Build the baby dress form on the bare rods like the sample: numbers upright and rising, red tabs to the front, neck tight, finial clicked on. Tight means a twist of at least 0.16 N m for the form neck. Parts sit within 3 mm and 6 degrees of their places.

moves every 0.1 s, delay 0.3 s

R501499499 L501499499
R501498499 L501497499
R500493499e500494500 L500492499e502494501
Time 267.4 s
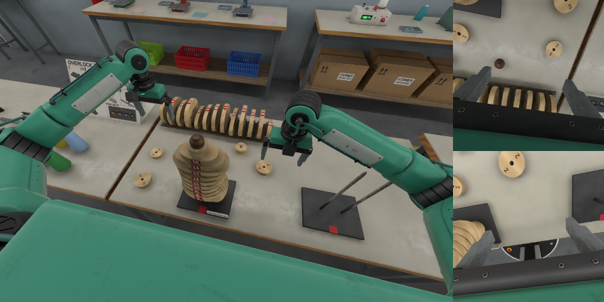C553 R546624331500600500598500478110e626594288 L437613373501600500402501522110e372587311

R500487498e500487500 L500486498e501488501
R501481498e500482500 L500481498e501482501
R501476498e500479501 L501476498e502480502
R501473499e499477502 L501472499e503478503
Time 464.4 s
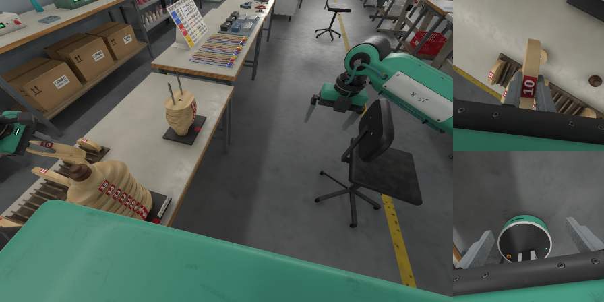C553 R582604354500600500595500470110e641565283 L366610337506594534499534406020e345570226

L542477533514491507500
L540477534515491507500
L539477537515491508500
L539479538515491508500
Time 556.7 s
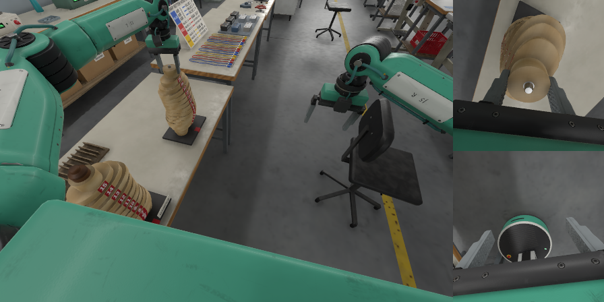C553 R582604354500600500595500470110e641565282 L445597423500600501401500511056e402546338

L499502498500500501514
L499502498500500501513
L500500499
hold
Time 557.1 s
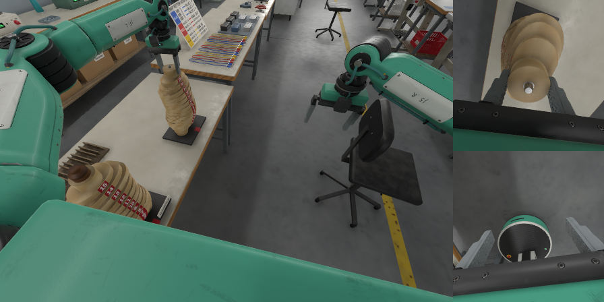C553 R582604354500600500595500470110e641565282 L445597423500600501401500515058e402547338

L501498498500489500500
L500498498500468499500
L500499499500452499500
L500499499501447500500e506497503
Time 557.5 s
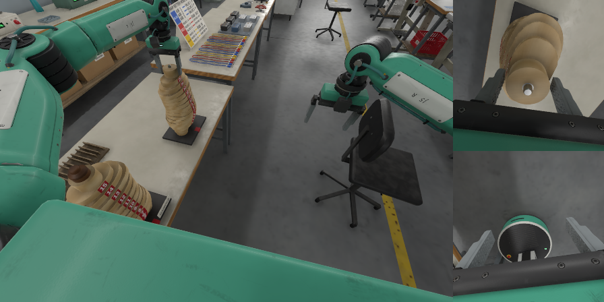C553 R582604353500600500595500470110e641565282 L445598422500600501401500514070e402547338

L501499498501446500500
L500498498501446500500
L499499498500445500500
L500499498500446500500
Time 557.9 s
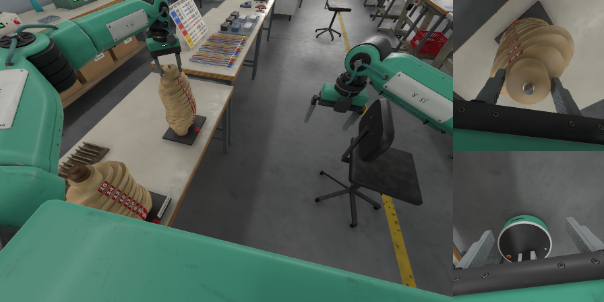C553 R582604353500600500595500470110e641565282 L445598422500600501415500448069e403546338

L500499498501446500500
L500499498501447500500
L500499499501447500500
L500499499501446500500e507497503
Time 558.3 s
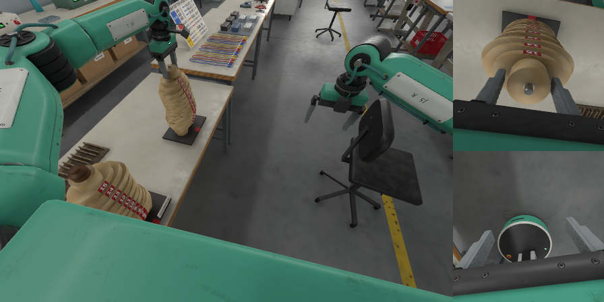C553 R582604353500600500595500470110e641565282 L445598422499600500478500402069e403546338

L500499498501446500500
L500499498501446499500
L500499498501447499500
L500499498501446500500
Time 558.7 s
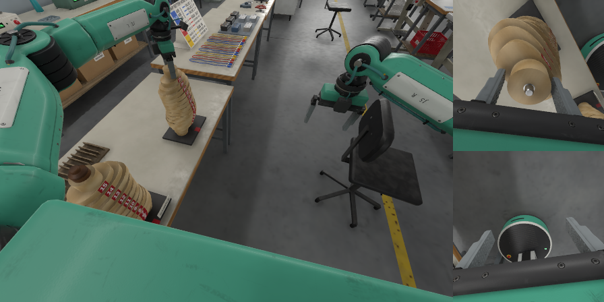C553 R582604353500600500595500470110e641565282 L445598422498600500554501416069e403545338

L500498498500446500500
L500498499500446500500
L500499499501445500500
L500499498501446500500e505498503
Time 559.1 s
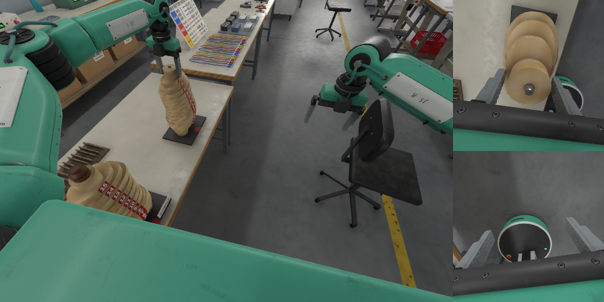C553 R582604353500600500595500470110e641565282 L445598422499600500598501479069e403545338

L500499498501446500500
L500498498501446500500
L500499498500445500500
L500499499500446500500
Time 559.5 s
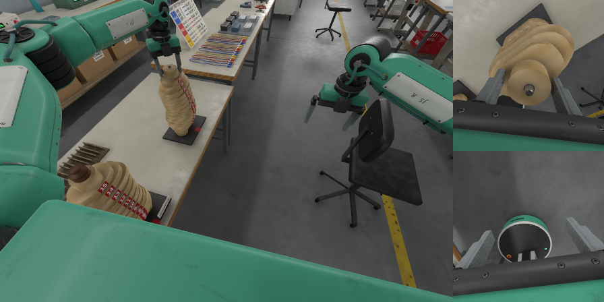C553 R582604353500600500595500470110e641565282 L445598422499600500584501555069e403544338

L501499499501447500500
L501499498501446500500e504497501
L500499498500457500500
L500499498500478500500
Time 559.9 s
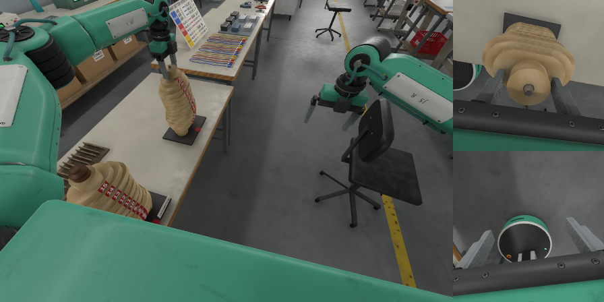C553 R582604353500600500595500470110e641565282 L445598422500600500520501598069e403544338

hold
hold
hold
L499498499500500500495
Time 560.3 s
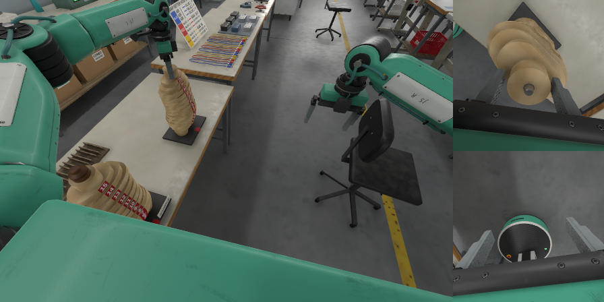C553 R582604353500600500595500470110e641565282 L445598422500600500471500596069e403542337

hold
L500499498
L501499498500501500495
hold
L500499499500500500495
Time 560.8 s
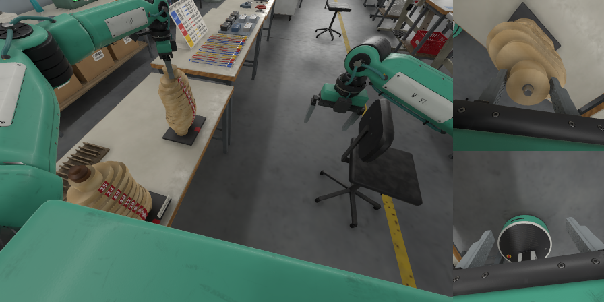C553 R582604353500600500595500470110e641565282 L445598422500600500471500596064e403542337

hold
hold
L500499498500512500495
L500499498500532500500
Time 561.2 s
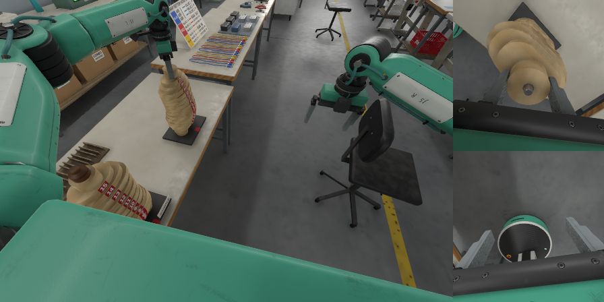C553 R582604353500600500595500470110e641565282 L445598422500600500471500596057e403542337

L500499498500548500500
L500499498500553500500
L500499498499553500500
L500499498499553500500
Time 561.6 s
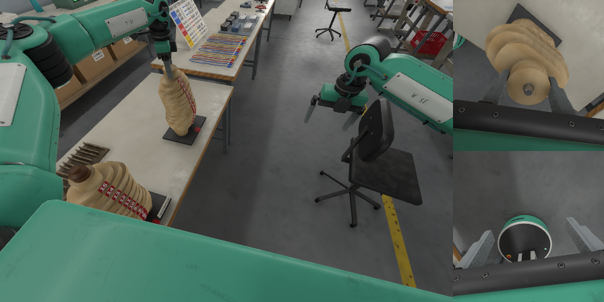C553 R582604353500600500595500470110e641565282 L445598422500600500492500600057e403543337

L500499498499553500500
L500500497499554500500
L500500497499554501500
L500500497499554501500
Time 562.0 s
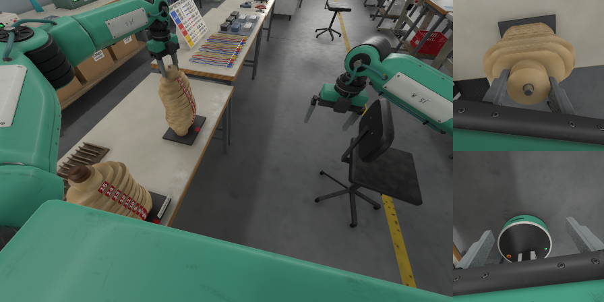C553 R582604353500600500595500470110e641565282 L445598422500600500564500577057e403544337

L499500497499554501500
L499500498499553501500e506500502
L499500498499553501500
L499500498499554501500
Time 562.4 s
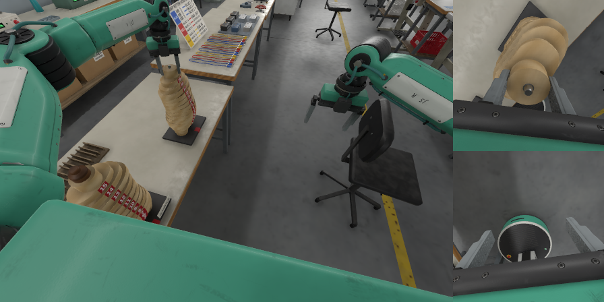C553 R582604353500600500595500470110e641565282 L445598422499600500600501509057e403545337

L499500498499554501500
L499500498499553501500
L499500498500554501500
L499500498500554500500
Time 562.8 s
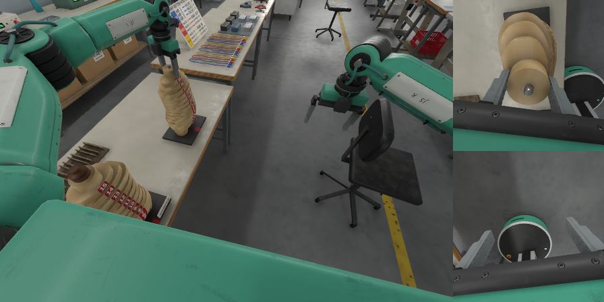C553 R582604353500600500595500470110e641565282 L445598422499600500577501436057e403545338

L499500498499554500500
L499500498499553501500
L499500498500553501500
L499500498500553501500
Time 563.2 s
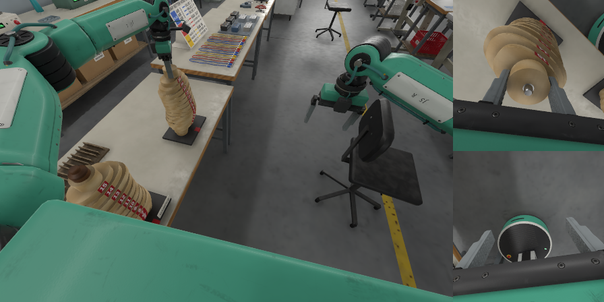C553 R582604353500600500595500470110e641565282 L445598422499600501509501400057e402546337

L499500498500553501500e505499503
L499500498499554501500
L499500498499554501500
L499500498499553501500
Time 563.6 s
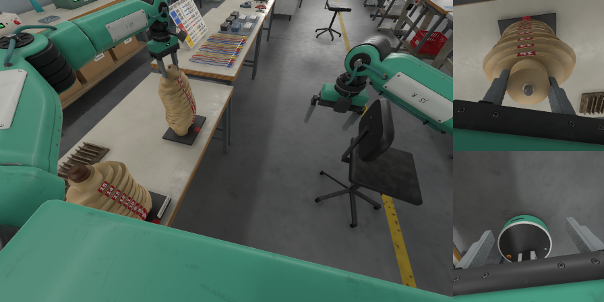C553 R582604353500600500595500470110e641565282 L445598422500600501436501423057e402547337

L499500498499541501500
L499500499499521500500
L500500499500506500500
hold
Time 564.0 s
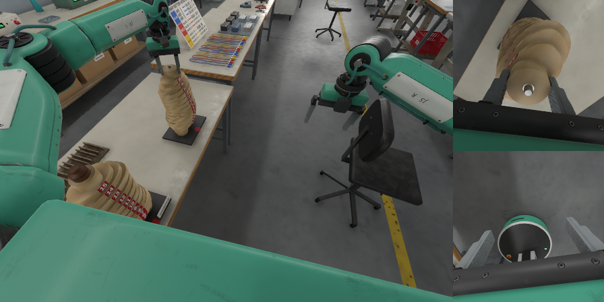C553 R582604353500600500595500470110e641565282 L445598422500600501400500490057e402546337

hold
L500500499500499501514
L499500499500499501512
hold
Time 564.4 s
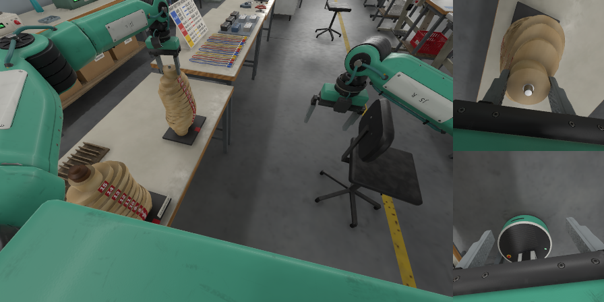C553 R582604354500600500595500470110e641565282 L445598422501600501400500510057e402547338

hold
hold
hold
L501498498
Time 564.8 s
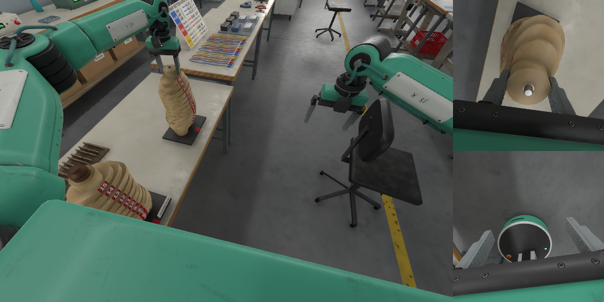C553 R582604354500600500595500470110e641565282 L445598422500600501400500510057e402547338

L501497498
L500498498500488500500
L500499499501467500500
L500499499501451500500
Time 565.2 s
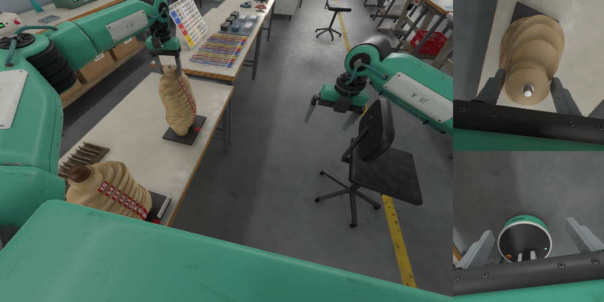C553 R582604353500600500595500470110e641565282 L445598422500600501400500509069e402547337

L500498499501447499500
L500498498501447499500
L500499498501445500500e505497502
L500499498500446500500
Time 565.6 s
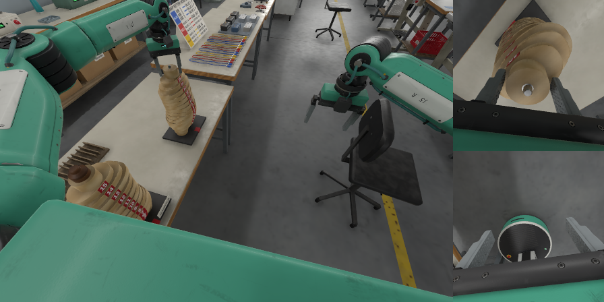C553 R582604353500600500595500470110e641565282 L445598422499600501409500459069e402547337

L501499499500446500500
L500499499501445500500
L500499498501446500500
L500499498501445500500
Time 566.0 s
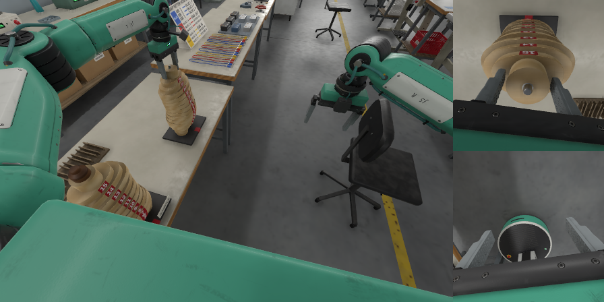C553 R582604353500600500595500470110e641565282 L445598422499600501465500406069e402546337

L500499498501446500500
L500499498501446500500
L500499499501446499500e505498502
L500499499501445499500
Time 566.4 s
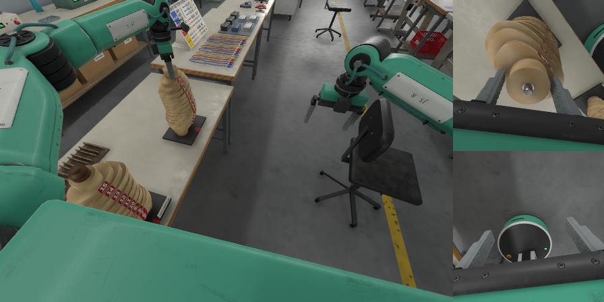C553 R582604353500600500595500470110e641565282 L445598422499600500543501410069e403545338

L500498498501446500500
L500498498500446500500
L500499499500445500500
L500499499501446500500
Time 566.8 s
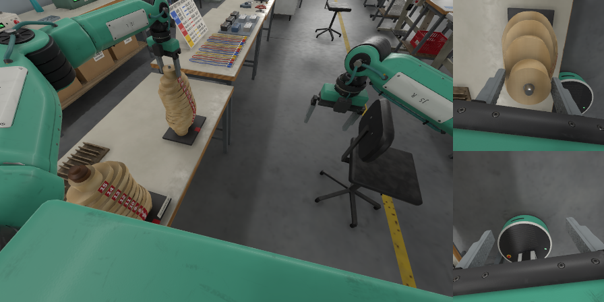C553 R582604353500600500595500470110e641565282 L445598422499600500594501467069e403545338

L501499498501446500500
L500499498501446500500
L500499498500446500500e506497502
L500499499500446500500
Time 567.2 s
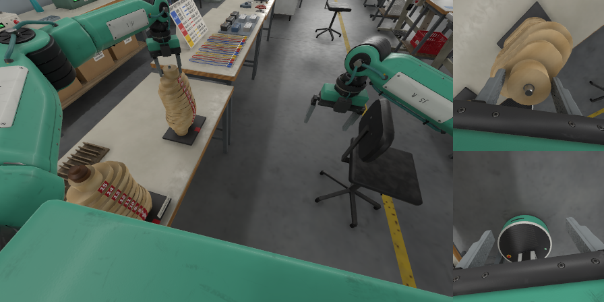C553 R582604353500600500595500470110e641565282 L445598422499600500590501545069e403544338

L501498499501447500500
L500499498501446500500
L500499498501446500500
L500499498500457500500
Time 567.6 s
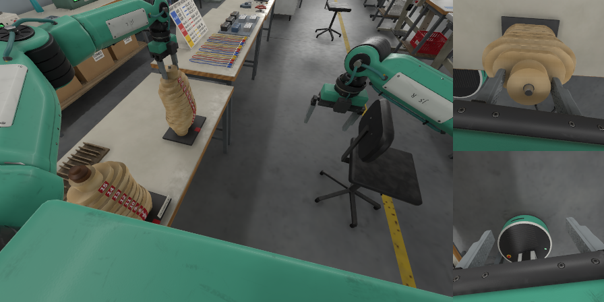C553 R582604353500600500595500470110e641565282 L445598422500600500531501595069e403543338

L500499499500478499500
hold
hold
hold
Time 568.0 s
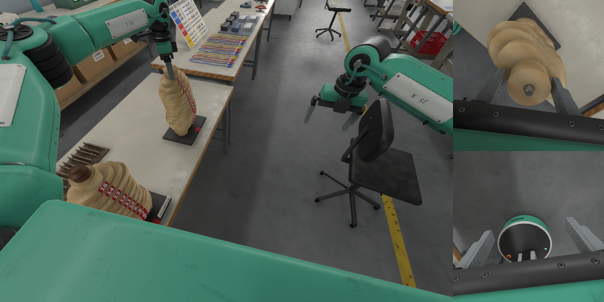C553 R582604353500600500595500470110e641565282 L445598422500600500465500594069e403543337

L500499498500500500495
hold
L500499498500500500495
hold
L500498499500500500495
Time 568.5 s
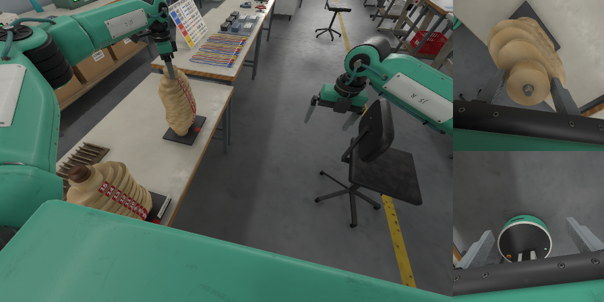C553 R582604353500600500595500470110e641565282 L445598422501600500464500593063e403543337

hold
L501498498
hold
L500498498500513500495
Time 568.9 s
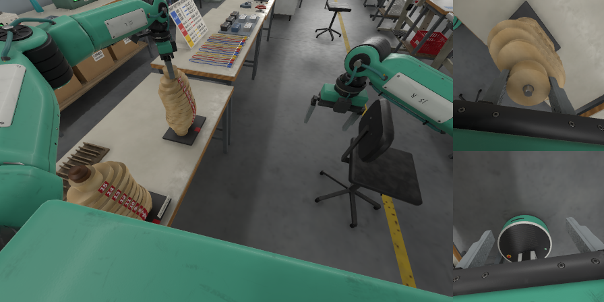C553 R582604353500600500595500470110e641565282 L445598422501600500463500593057e403543337

L500499498500534501500
L501499498500549501500
L500499498500554500500
L500499498499555500500
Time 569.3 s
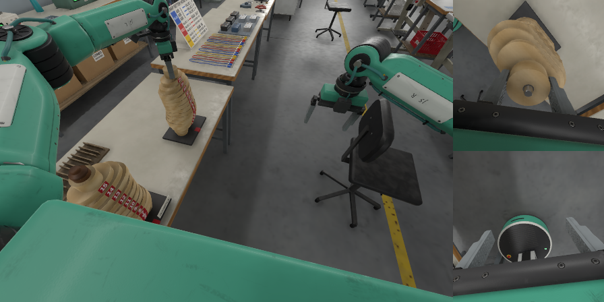C553 R582604353500600500595500470110e641565282 L445598422501600500470500595057e403543337

L500499498499555500500
L500499498499555500500e507501503
L500499497499556500500
L500499497500555501500
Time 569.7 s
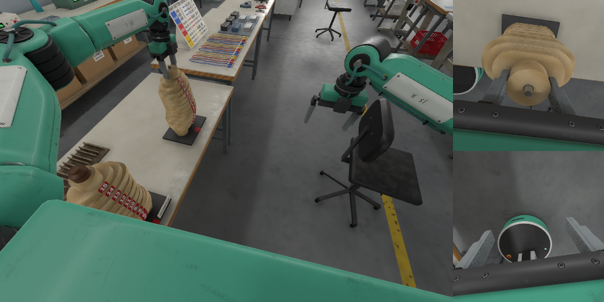C553 R582604353500600500595500470110e641565282 L445598422500600500544500590057e403544337

L500499497500556501500
L500499497499556501500
L499499497499555501500
L499499497499555500500
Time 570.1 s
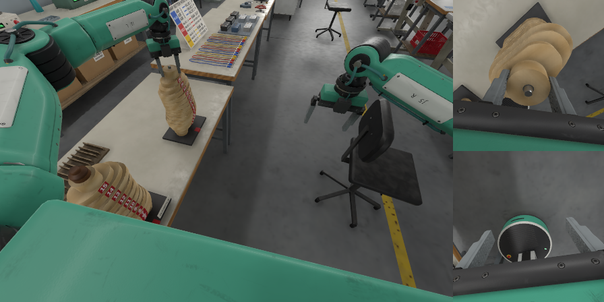C553 R582605353500600500595500470110e641565281 L445598422499600500595500531057e403545337

L499499497499554500500
L499499498499555501500
L499499498499556501500
L499499498499555501500
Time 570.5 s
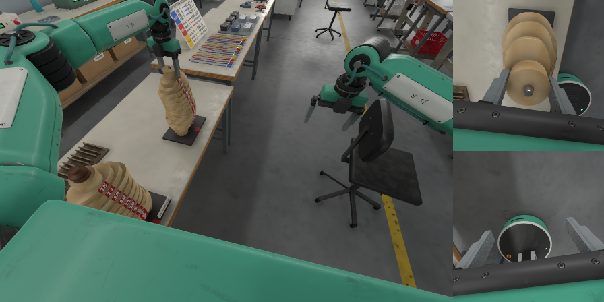C553 R582605353500600500595500470110e641565281 L445598422499600501588501452057e402545337

L499499498499556500500e505500502
L499499498499556500500
L499499498500555500500
L499499498500555501500
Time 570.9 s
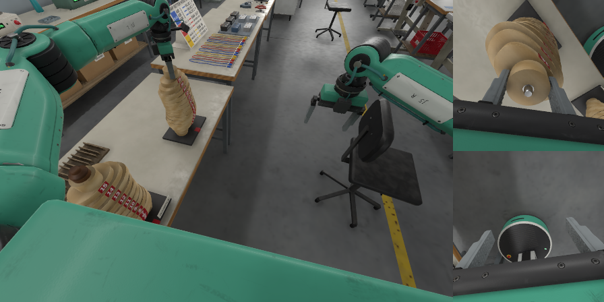C553 R582605353500600500595500470110e641565282 L445599422499600501526501403057e402546338

L499499498500555501500
L499499498499555501500
L499499499499555500500
L500499499499555500500
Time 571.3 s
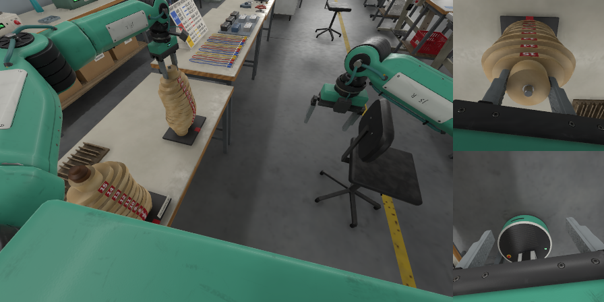C553 R582604353500600500595500470110e641565282 L445598422500600501447501415057e402546337

L500499498500555501500
L500499498500543501500
L500499499500523500500
hold
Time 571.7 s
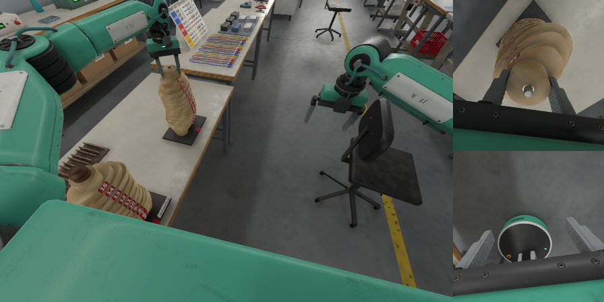C553 R582604353500600500595500470110e641565282 L445598422501600501402501479057e402547338

hold
hold
L500499498500500500514
L500499498500500500512
